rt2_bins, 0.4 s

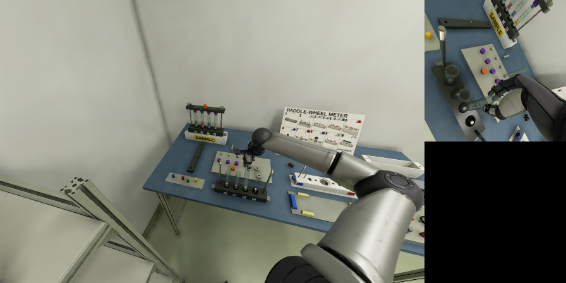R 445 -353 1010, -29 11 -95, 88 -37 -31, 15, tips 12 24 105, 20 51 105, 5 52 106, -8 35 49. Base. Head -24 40. Camera 128 -37 1509, 70 -31 -64, -41 -91 0

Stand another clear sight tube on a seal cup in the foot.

0 121 131 127 120 111 128 255 129 129 128 128 128 128 128 128 128 128 128 128 128 128 128 128 128
